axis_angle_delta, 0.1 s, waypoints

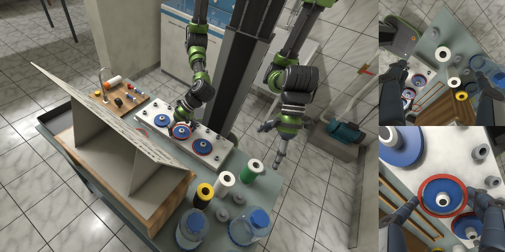R 472 -36 64, 0 0 -100, -82 57 0, 88, tips 0 -52 145, 12 53 146, -12 53 146. L 487 310 255, 0 0 -100, 87 50 0, 126, tips 0 75 145, 12 -74 147, -12 -74 147. Base. Camera 971 207 750, -60 -25 -76, -51 85 12

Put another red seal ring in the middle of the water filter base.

right position: 0.0 0.0 -0.8; gripper: 7.3; thumb: 0.0 0.9 0.0; index: 0.0 -0.8 0.0; middle: 0.0 -0.7 0.0
left position: 0.0 0.0 0.0; rotation: 0.02 -0.39 0.92 0.4
base: 0.0 0.0 0.0
